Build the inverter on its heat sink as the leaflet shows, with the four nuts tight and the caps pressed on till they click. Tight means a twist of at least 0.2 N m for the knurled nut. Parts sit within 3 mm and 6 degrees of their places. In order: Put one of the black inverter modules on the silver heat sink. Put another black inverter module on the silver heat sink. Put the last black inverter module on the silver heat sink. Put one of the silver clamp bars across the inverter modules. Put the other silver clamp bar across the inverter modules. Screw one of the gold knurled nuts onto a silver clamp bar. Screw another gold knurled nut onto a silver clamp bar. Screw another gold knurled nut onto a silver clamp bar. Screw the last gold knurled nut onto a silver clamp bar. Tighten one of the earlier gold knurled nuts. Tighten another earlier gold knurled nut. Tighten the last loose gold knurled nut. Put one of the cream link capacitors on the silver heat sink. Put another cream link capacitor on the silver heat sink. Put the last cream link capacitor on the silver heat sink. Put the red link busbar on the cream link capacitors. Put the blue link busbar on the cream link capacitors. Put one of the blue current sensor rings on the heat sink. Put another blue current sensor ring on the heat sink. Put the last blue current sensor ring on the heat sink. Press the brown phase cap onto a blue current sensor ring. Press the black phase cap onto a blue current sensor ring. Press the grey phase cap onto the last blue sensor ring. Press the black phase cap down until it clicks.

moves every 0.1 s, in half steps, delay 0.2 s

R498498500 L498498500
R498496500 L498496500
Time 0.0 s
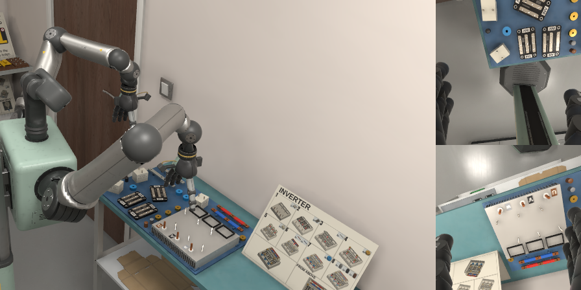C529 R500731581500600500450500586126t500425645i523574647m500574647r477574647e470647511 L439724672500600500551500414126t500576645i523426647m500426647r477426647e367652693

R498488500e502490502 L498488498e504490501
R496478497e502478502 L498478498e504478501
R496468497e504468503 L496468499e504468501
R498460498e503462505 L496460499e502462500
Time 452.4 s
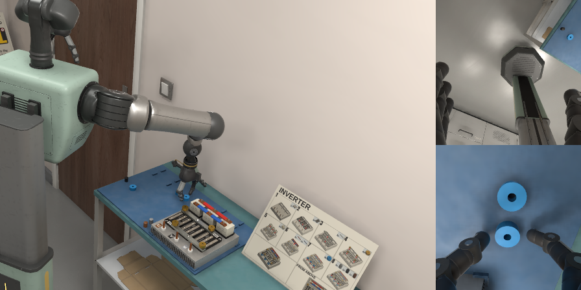C529 R506799675500600500558500581042t500469645i523603629m500529646r477603629e517684615 L368670701499600500594500467126t500576645i523426647m500426647r477426647e300598670

hold
Rt500502500m500499500
Rt500506500m500495500
Rt500505500m500492500
Rt500505500m500496500
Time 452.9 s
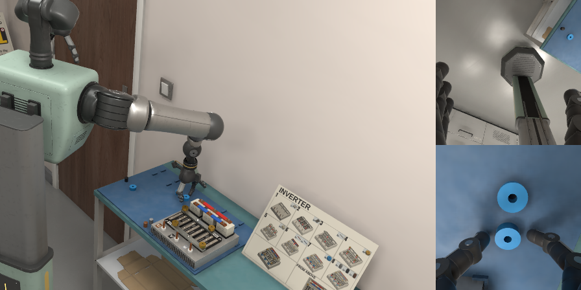C529 R506799675500600500558500581041t500470645i523603629m500528646r477603629e517684615 L368670701500600500594500467126t500576645i523426647m500426647r477426647e300598670

Rt500505500m500496500
Rt500505500m500496500
Rt500503499i500499501m500495499
Rt500511496i500496504m500483494r500496503
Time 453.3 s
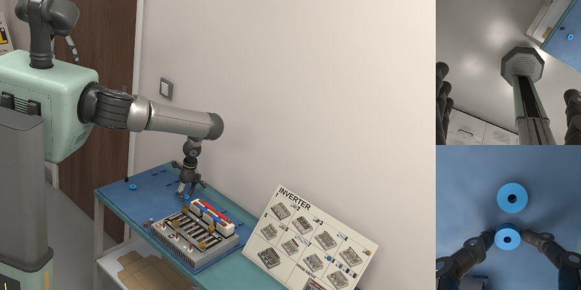C529 R506799675500600500558500581028t500476645i523603629m500522646r477603629e517684615 L368670701499600500594500467126t500576645i523426647m500426647r477426647e300598670

Rt500520492i500494505m500470486r500494505
Rt500523490i500494505m500467483r500494505
Ri500494505m500468484r500494505
Rt500521491i500494505m500469485r500494505
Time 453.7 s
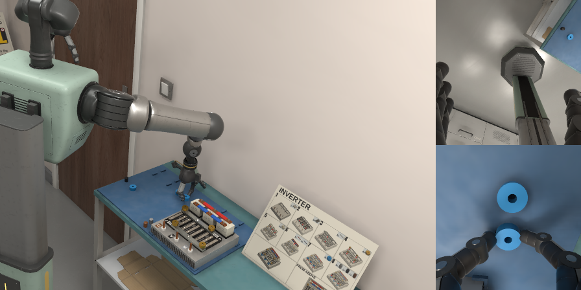C529 R506799675500600500558500581023t500478644i523598633m500519646r477598632e517684615 L368670701499600500594500467126t500576645i523426647m500426647r477426647e300598670

Rt500520492i500493505m500470486r500493505
R498494498r500493504
R498488498m500471486r500494504
R498474500i500496502r500494504
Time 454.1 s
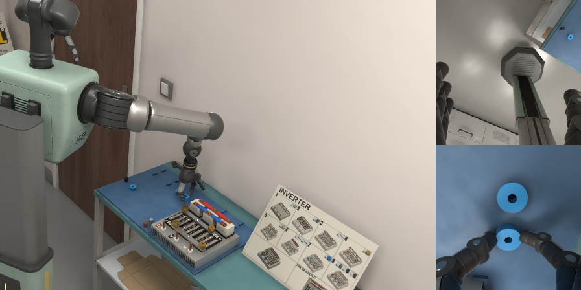C529 R506799675500600500558500581023t500479644i523591639m500519646r477591638e517684615 L368670701499600500594500467126t500576645i523426647m500426647r477426647e300598670

R498462500i500495503m500471487r500493504
R498460500i500495503r500497502
R499468496i500495503
R498482498t500519493r500499500
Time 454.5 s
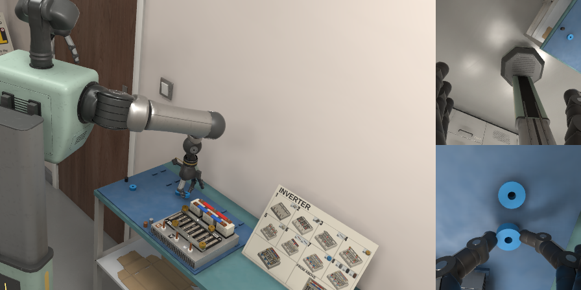C529 R506793675500600500558500581023t500479644i523586641m500519646r477583643e518681613 L368670701499600500594500467126t500576645i523426647m500426647r477426647e300598670

Ri500498501r500500499
R498498500
Rm500472487r500497501
R498496498t500518493i500499500r500495502
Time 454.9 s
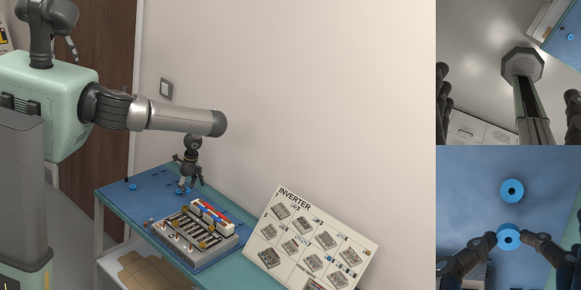C529 R506790675500600500558500581023t500479644i523582644m500519646r477582643e519680613 L368670701499600500594500467126t500576645i523426647m500426647r477426647e300598670

R498486498m500473488
R498472498i500499500
R498454500i500498501e507472497
R498438498
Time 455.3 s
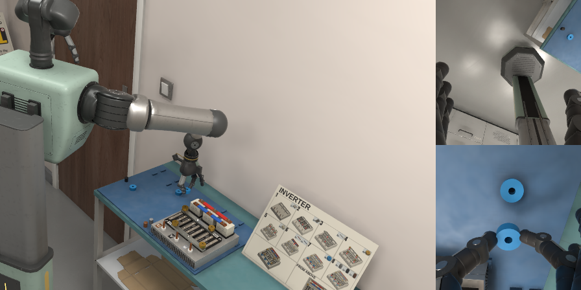C529 R506788675500600500558500581023t500479644i523581644m500519646r477579644e520678612 L368670701499600500594500467126t500576645i523426647m500426647r477426647e300598670

R501434486500494500500
R502440468500486500500
R501456445500474500500
R503472425500466502500
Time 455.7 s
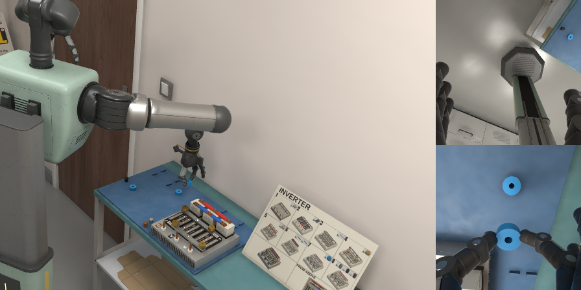C529 R507776673500600500556500583023t500479644i523579645m500519646r477578645e523671607 L368670701499600500594500467126t500576645i523426647m500426647r477426647e300598670

R507486407498460502500
R506492401498456500500
R504494399500452500500
R504496399500452502500
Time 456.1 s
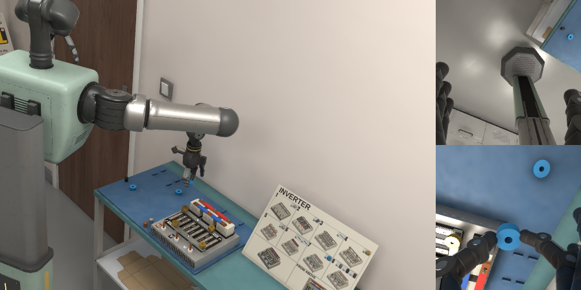C529 R508770656500600500531500595023t500479644i523579645m500519646r477578645e528668589 L368670701500600500594500467126t500576645i523426647m500426647r477426647e300598670

R504496399500454502500
R505498397498454500500
R504500399498454500500
R504502399500454502500
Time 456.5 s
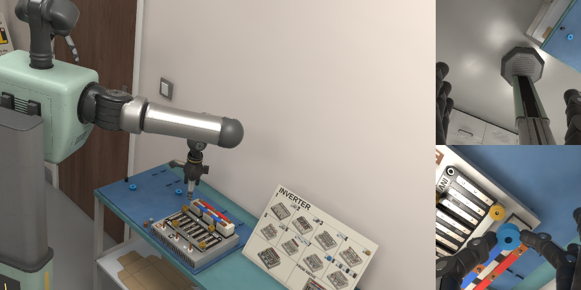C529 R510770634500600500495500600023t500479644i523579645m500519646r477578645e528666567 L368670701499600500594500467126t500576645i523426647m500426647r477426647e300598670

R506504401500454502500
R506508399500454500500
R504508399500454500500e463484409 Le503500505
R504506401500454500500e459484412
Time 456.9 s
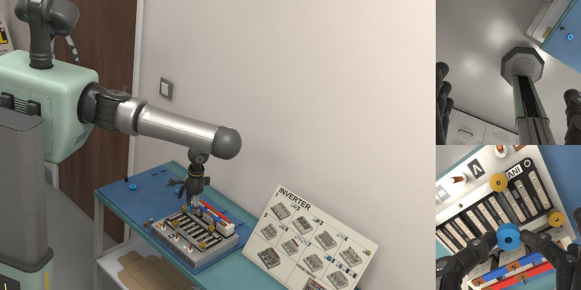C529 R511771612500600500461500592023t500479644i523579645m500519646r477578645e523662546 L368670701499600500594500467126t500576645i523426647m500426647r477426647e300598670

R503508407500456500500e457482422
R502512411500458500500e460480435
R503514433500468500500e472486458
R501518455500480500500
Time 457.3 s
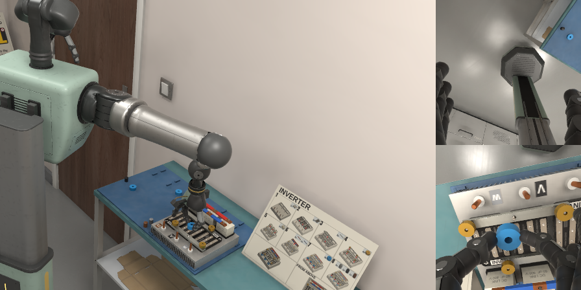C529 R513774590500600500432500574023t500479644i523579645m500519646r477578645e513658528 L368670701499600500594500467126t500576645i523426647m500426647r477426647e300599671

R500516478500490500500
R500512492
hold
hold
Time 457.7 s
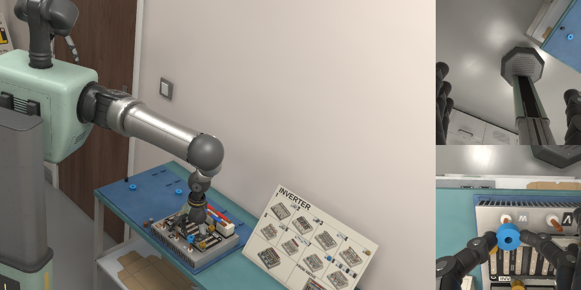C529 R514778582499600500423500564023t500479644i523579645m500519646r477578645e511657525 L368670701499600500594500467126t500576645i523426647m500426647r477426647e300598671

R496498499
hold
hold
R500500500
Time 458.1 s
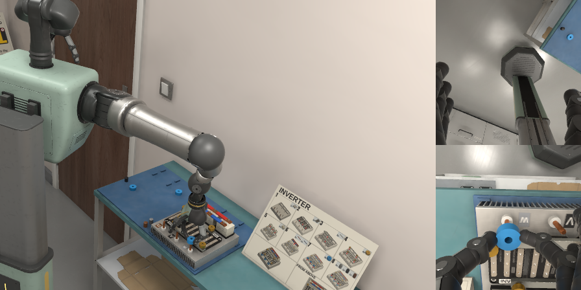C529 R513778582500600500423500564023t500479644i523579645m500519646r477578645e511657526 L368670701499600500594500467126t500576645i523426647m500426647r477426647e300598671

R500502498
R498506498
R498508498
R498508498
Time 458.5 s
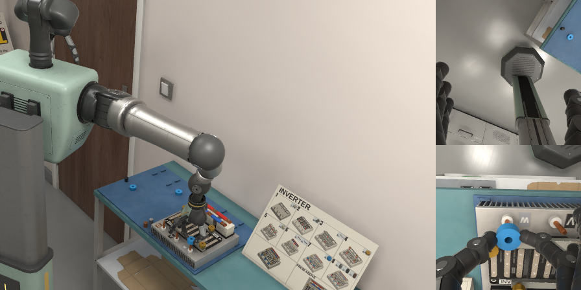C529 R514779582499600500423500564023t500479644i523579645m500519646r477578645e512657526 L368670701499600500594500467126t500576645i523426647m500426647r477426647e300598671

R498508498
R498506500
hold
hold
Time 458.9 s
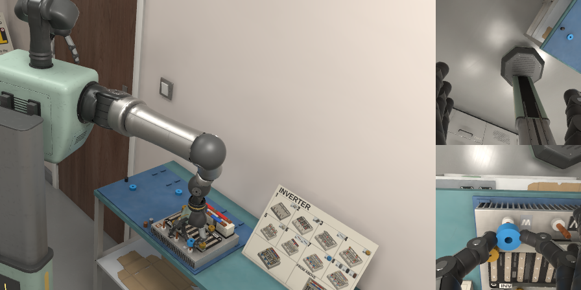C529 R514781582499600500423500564023t500479644i523579645m500519646r477578645e513658527 L368670701499600500594500467126t500576645i523426647m500426647r477426647e300598671

hold
R496506497
R496516497
R498522500
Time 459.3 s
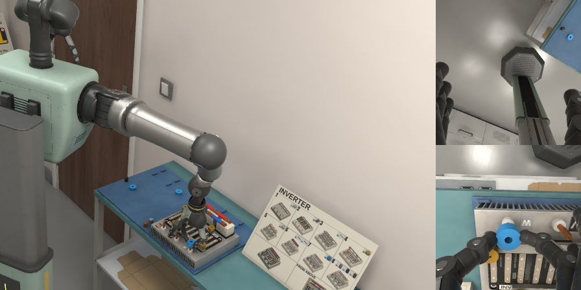C529 R514782582500600500423500564023t500479644i523579645m500519646r477578645e513658528 L368670701499600500594500467126t500576645i523426647m500426647r477426647e300598671

R498522500
R498518498
R496510497
R496504499
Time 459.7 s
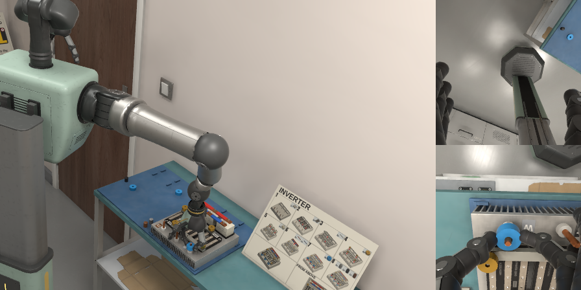C529 R514787582499600500423500564023t500479644i523579645m500519646r477578645e515659531 L368670701499600500594500467126t500576645i523426647m500426647r477426647e300598671

hold
hold
hold
Rt500513496i500499500m500479492
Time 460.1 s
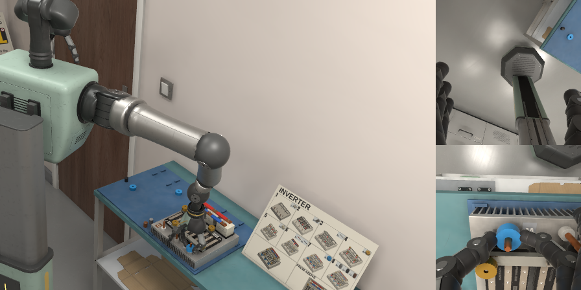C529 R514788582500600500423500564023t500479644i523579645m500519646r477578645e516659532 L368670701500600500594500467126t500576645i523426647m500426647r477426647e300598671

Rt500504499m500493498
Rt500499500i500501500m500500501
Ri500501500m500501500
hold
Rt500499500m500501500
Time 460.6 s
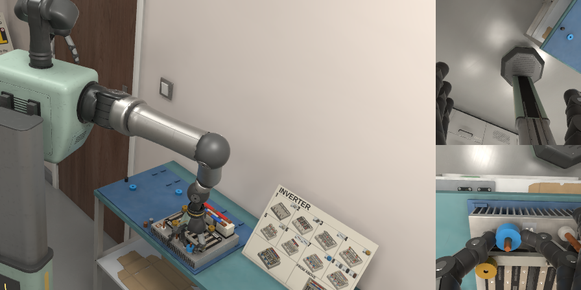C529 R514788582500600500423500564026t500477645i523579645m500521646r477578645e516659532 L368670701499600500594500467126t500576645i523426647m500426647r477426647e300598671

Rt500497500m500503500
Rt500496500m500504500
Rm500503500
Ri500510494m500502500r500511495
Ri500514492r500517491
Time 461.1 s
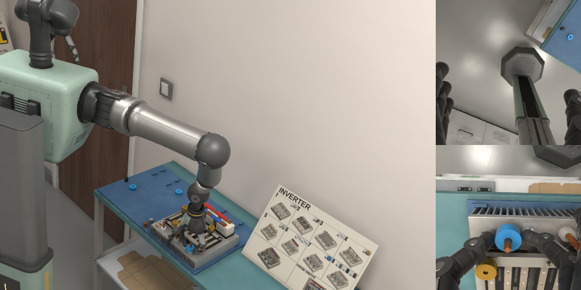C529 R514788582499600500423500564032t500474645i523579645m500524646r477578645e516659532 L368670701499600500594500467126t500576645i523426647m500426647r477426647e300598671

Ri500514492m500501500r500516490
R498496498i500513491r500513490
R498492498i500509493
R498484500t500499500r500506495
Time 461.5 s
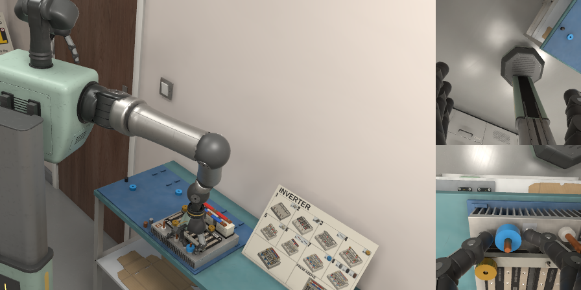C529 R514788582499600500423500564035t500473645i523594637m500525646r477594636e516659532 L368670701499600500594500467126t500576645i523426647m500426647r477426647e300598671

R497470504i500504496r500504497e489500482
R496458509500498500500t500498500i500503497m500502500
R493454525500496500500t500497500m500503500
R490456547500494500500i500504496
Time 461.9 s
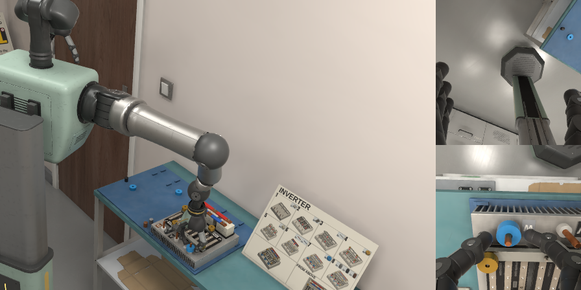C529 R514783582499600500423500564036t500472645i523600632m500526646r477602629e513659528 L368670701499600500594500467126t500576645i523426647m500426647r477426647e300599671

R487468573500490500500
R486480591500488500500
R484486601500486500500
R483488605500484500500
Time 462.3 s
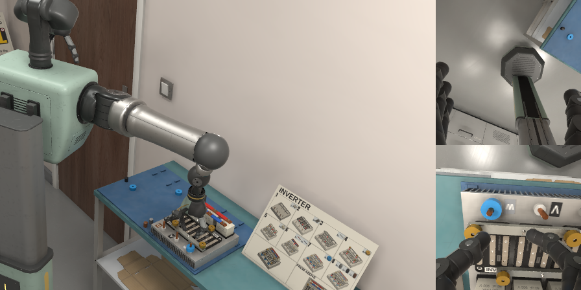C529 R512775595499600500419499559041t500470645i523600632m500528646r477603629e519660537 L368670701499600500594500467126t500576645i523426647m500426647r477426647e300598671

R481488602500486498500
R480486600500486498500
R482488598500486500500
R482490600500486500500e517508609
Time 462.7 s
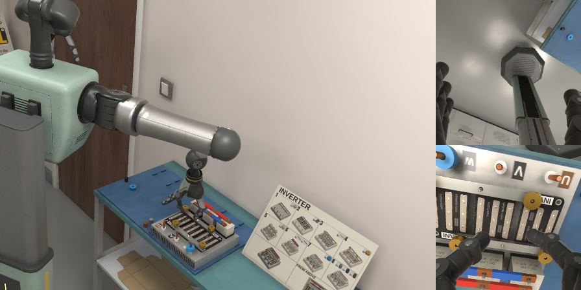C529 R509773618500600500413500550041t500469645i523600632m500529646r477603629e526665558 L368670701499600500594501467126t500576645i523426647m500426647r477426647e300598671

R481494602500486500500
R485496605500486500500
R482498600500484500500
R481498602500484498500
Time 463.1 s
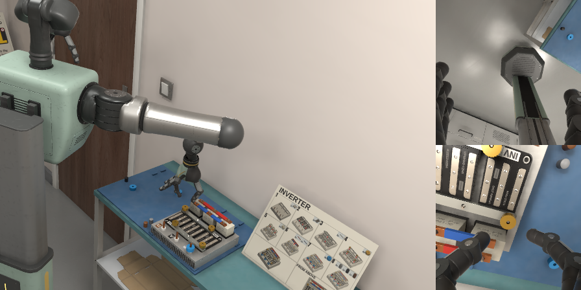C529 R505771640500600500408500540041t500469645i523600632m500529646r477603629e528667582 L368670701499600500594500467126t500576645i523426647m500426647r477426647e300599670

R482500600500486498500
R482500600502486500500
R485502595502486500500
R486506589500488500500
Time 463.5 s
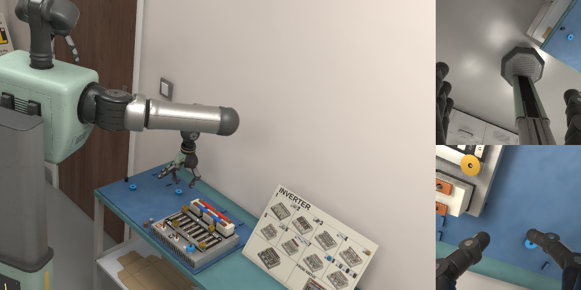C529 R501771663500600499404500529041t500469645i523600632m500529646r477603629e524669604 L368670701499600500594501467126t500576645i523426647m500426647r477426647e300599670

R488518571500490498500
R490532547502492498500e470516555
R493548523e476522538
R497558505e484526519
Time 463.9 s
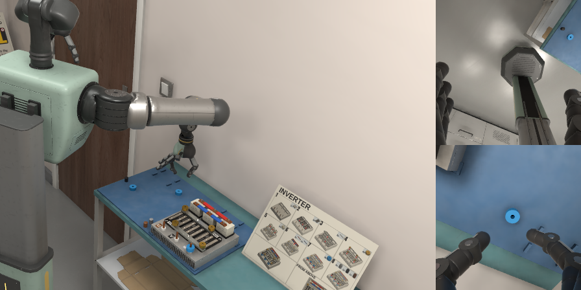C529 R498775681500600499402500521041t500469645i523600632m500529646r477603629e517671619 L368670701499600500594500467126t500576645i523426647m500426647r477426647e300599670

R500558498
R501550496
R498538498
R498524498
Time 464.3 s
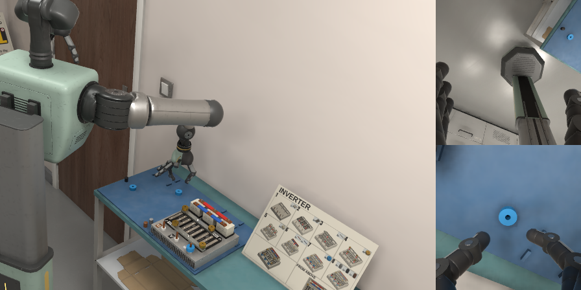C529 R498787683500600500402500520041t500469645i523600632m500529646r477603629e514677623 L368670701500600500594500467126t500576645i523426647m500426647r477426647e300599670

R498510498
hold
hold
hold
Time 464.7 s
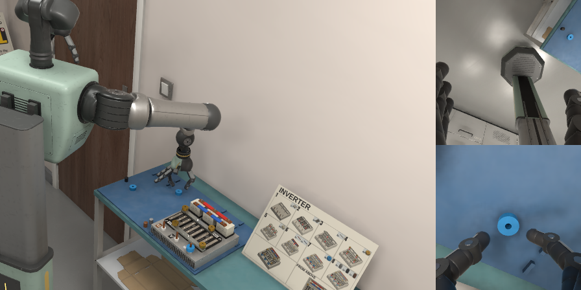C529 R498792683500600500402500520041t500469645i523600632m500529646r477603629e513679623 L368670701499600500594500467126t500576645i523426647m500426647r477426647e300599670

hold
hold
R500498498
hold
R500498498
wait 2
R498506498
R496516497
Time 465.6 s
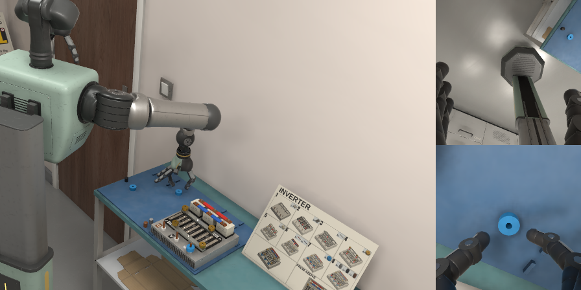C529 R498792683500600500402500520041t500469645i523600632m500529646r477603629e514679623 L368670701499600500594500467126t500576645i523426647m500426647r477426647e300599671

R497526495
R496528497
R498520498
R498512498
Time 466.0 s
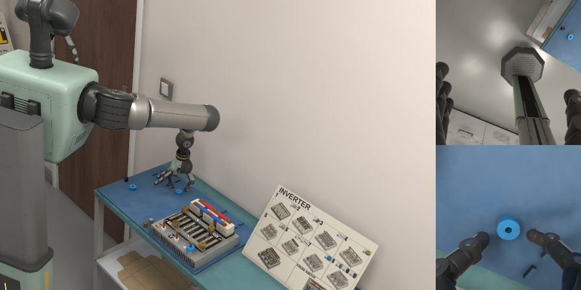C529 R498796683500600500402500520041t500469645i523600632m500529646r477603629e512682624 L368670701500600500594500467126t500576645i523426647m500426647r477426647e300599671

hold
R498500498
Rt500501500i500503497m500499500
Rt500505500m500495500
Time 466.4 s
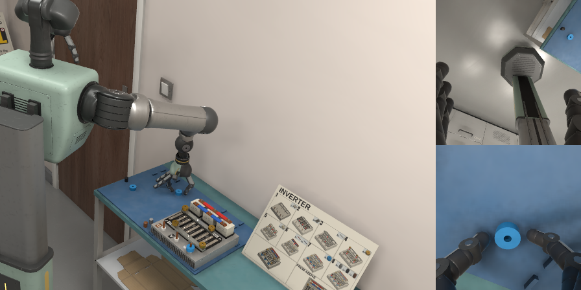C529 R498799683500600500402500520041t500469645i523600632m500529646r477603629e512683624 L368670701499600500594500467126t500576645i523426647m500426647r477426647e300599671

Rt500508500m500492500
Rt500505500m500495500
Rt500504500m500495500
Rt500504500m500496500
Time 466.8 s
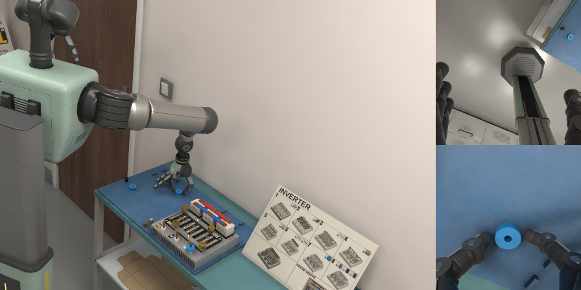C529 R498799683500600500402500520030t500475645i523599632m500523646r477603629e512683624 L368670701500600500594500467126t500576645i523426647m500426647r477426647e300599670

Rt500504499m500493498
Rt500514496i500501499m500479492r500497503
Rt500522490i500498502m500467483r500494505
Rt500524490i500495504m500467483r500492506
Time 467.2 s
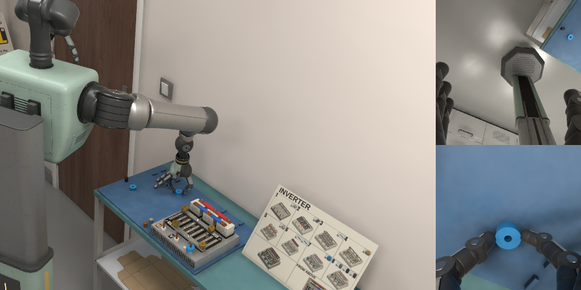C529 R498799683500600500402500520025t500477645i523598633m500520646r477602630e512683624 L368670701500600500594500467126t500576645i523426647m500426647r477426647e300599671

Ri500494504m500468484r500494505
Rt500522492i500494504r500494505
Rt500521492i500494504m500469485r500493505
R498494498t500520492i500493504r500494504
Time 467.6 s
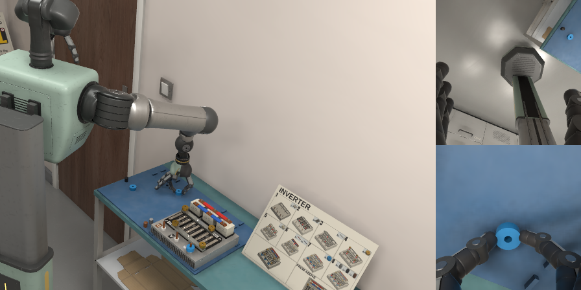C529 R498799683500600500402500520023t500479644i523591638m500519646r477595636e512683624 L368670701499600500594500467126t500576645i523426647m500426647r477426647e300599671

R498488498i500494504m500470486
R500474500i500495503m500471487r500496502
R498462498t500519492i500496502r500496502
R498462498t500519493i500498501m500472487r500495502
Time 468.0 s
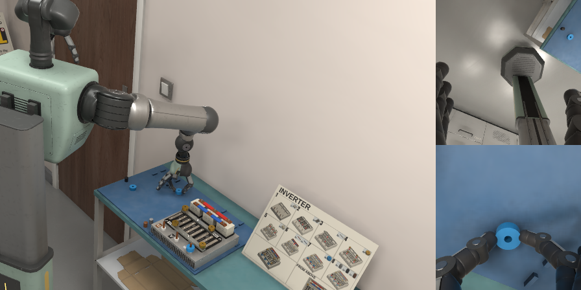C529 R498796683500600500402500520023t500479644i523585642m500519646r477588640e512682624 L368670701499600500594500467126t500576645i523426647m500426647r477426647e300599671

R498468500t500518493i500498501r500495502
R498480498i500498501m500472488r500495502
Rm500473488r500495502
hold
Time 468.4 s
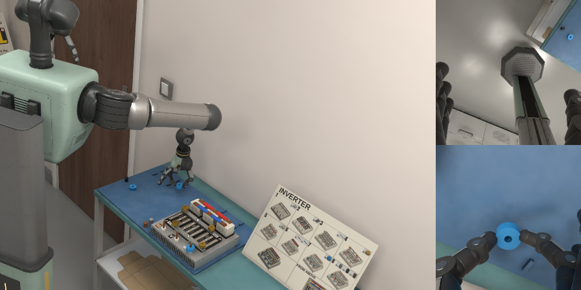C529 R498790683500600500402500520023t500478644i523582644m500519646r477581643e514679622 L368670701500600500594500467126t500576645i523426647m500426647r477426647e300599670

hold
R500488498
R498474498
R499456496
R498446487500502500500
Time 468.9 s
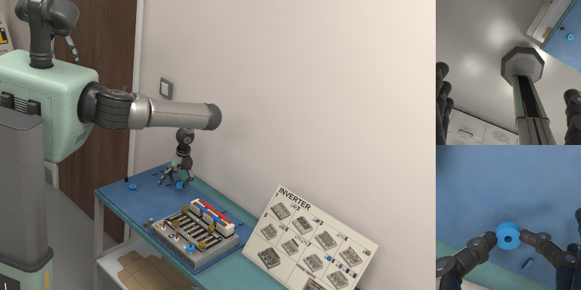C529 R498788683500600500402500520023t500479644i523581644m500519646r477578645e515677622 L368670701499600500594500467126t500576645i523426647m500426647r477426647e300599671

R500448469500506500500e519468475
R500458451500508500500
R500470429500512500500i500499500
R501484413498516502500
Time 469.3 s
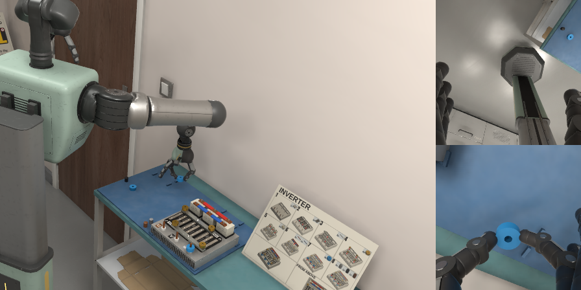C529 R498778679500600500403500523023t500479644i523581644m500519646r477578645e520671615 L368670701500600500594500467126t500576645i523426647m500426647r477426647e300598671

R501490404498518502500i500499500
R501492402500518500500i500498501
R501492402500518500500
R501492402500518500500
